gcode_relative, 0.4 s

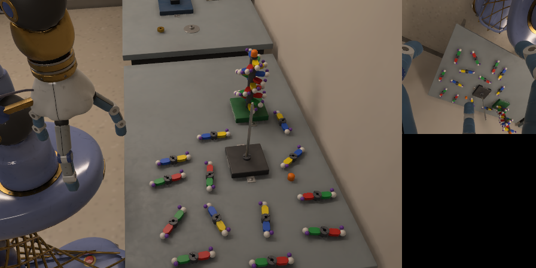R 252 -230 1210, 0 0 -100, 6 100 0, 132, tips 0 -74 147, 64 37 147, -64 37 147. Base. Camera 380 -711 1675, 11 72 -69, 99 -15 0

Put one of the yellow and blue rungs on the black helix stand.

G91 G1 X47.5 Y23.1 Z-36.7 A0.0 B0.0 C-14.0 S104.5
M100 (thumb) 0.0 7.5 0.2
M100 (index) -11.1 -6.1 0.3
M100 (middle) 11.1 -6.1 0.3
M100 (base) -0.1 -0.3 0.0
